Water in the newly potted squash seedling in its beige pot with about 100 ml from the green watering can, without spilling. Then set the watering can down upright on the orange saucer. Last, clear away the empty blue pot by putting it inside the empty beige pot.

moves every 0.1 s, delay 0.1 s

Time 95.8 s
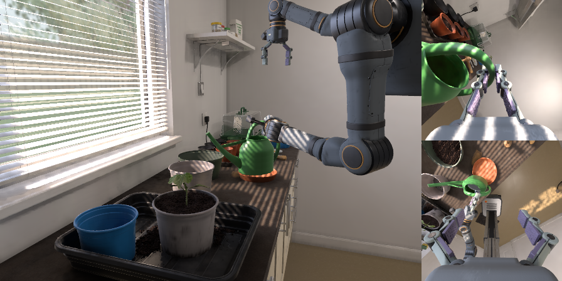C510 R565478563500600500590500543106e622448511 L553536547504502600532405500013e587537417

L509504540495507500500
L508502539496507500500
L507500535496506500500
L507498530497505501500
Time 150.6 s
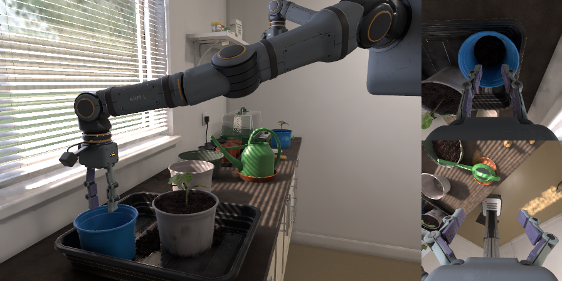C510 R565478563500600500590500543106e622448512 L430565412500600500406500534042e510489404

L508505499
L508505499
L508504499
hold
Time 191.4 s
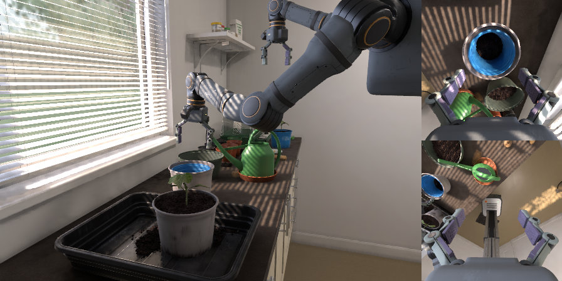C510 R565477563500600500590500543106e622447511 L479550508490599508406488533106e529514439

L508467495506500506500
L507472495
L506479496503500503500
L503487497
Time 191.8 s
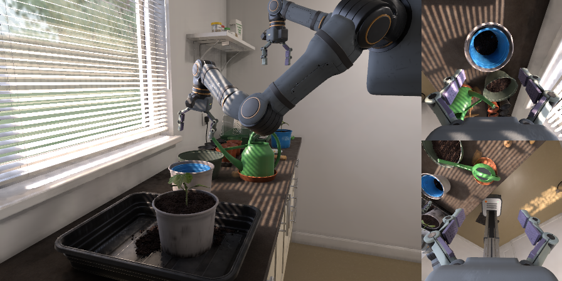C510 R564478563500600500590500543106e622447511 L481539507483598514407479532106e528515433

hold
hold
hold
hold
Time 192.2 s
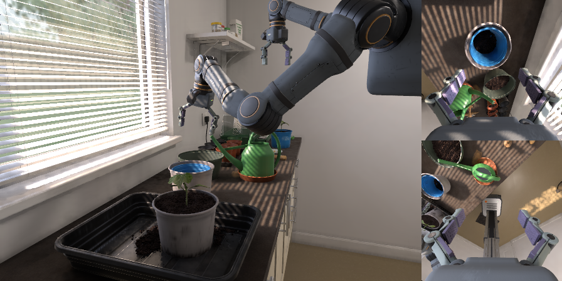C510 R565478563500600500590500543106e622447511 L482536506482597516408478532106e527515431

L502498499
hold
hold
hold
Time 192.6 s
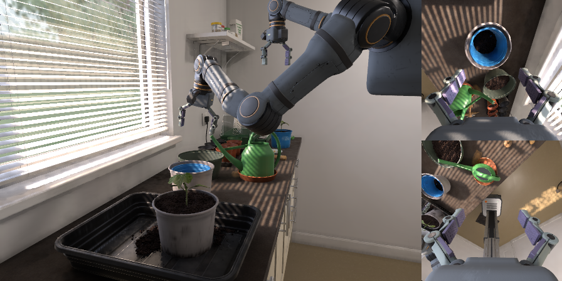C510 R564478563500600500590500543106e622447511 L482536506482597516408478532106e527515431

hold
hold
hold
hold
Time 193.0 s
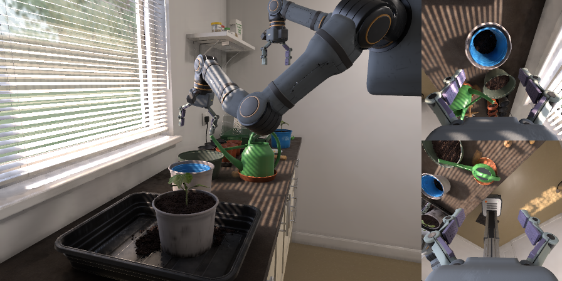C510 R564478563500600500590500543106e622447511 L482536506482597516408478532106e527515432

hold
hold
hold
hold
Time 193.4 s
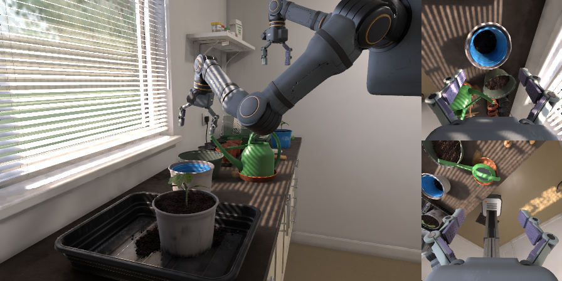C510 R564478563500600500590500543106e622447511 L482536506482597516408478532106e527515432

hold
hold
hold
hold
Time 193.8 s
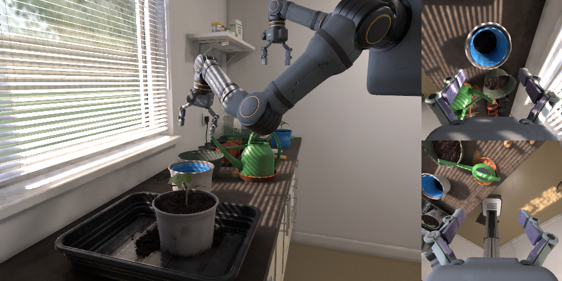C510 R564478563500600500590500543106e622447511 L482536506482597516408478532106e527515432

hold
hold
hold
hold
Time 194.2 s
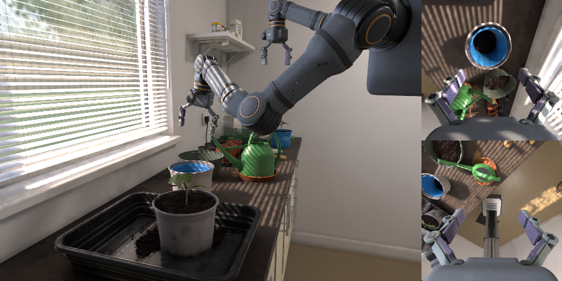C510 R564478563500600500590500543106e622447511 L482536506482597516408478532106e527515432

hold
hold
hold
hold
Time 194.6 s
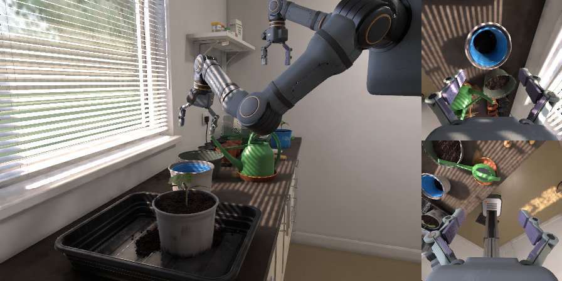C510 R564478563500600500590500543106e622447511 L482536506482597516408478532106e527515432

hold
hold
hold
hold
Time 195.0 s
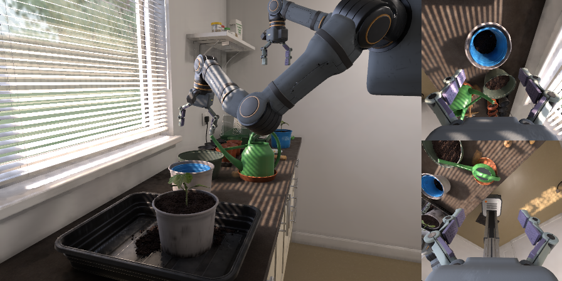C510 R564478563500600500590500543106e622447511 L482536506482597516408478532106e527515432

hold
hold
hold
hold
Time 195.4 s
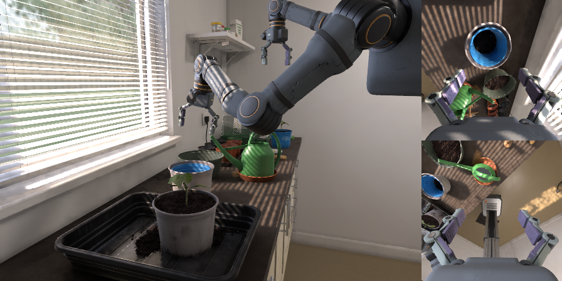C510 R564478563500600500590500543106e622447511 L482536506482597516408478532106e527515432

hold
hold
hold
hold
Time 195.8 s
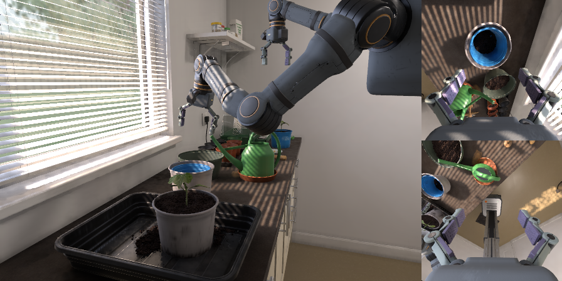C510 R564478563500600500590500543106e622447511 L482536506482597516408478532106e527515432

done
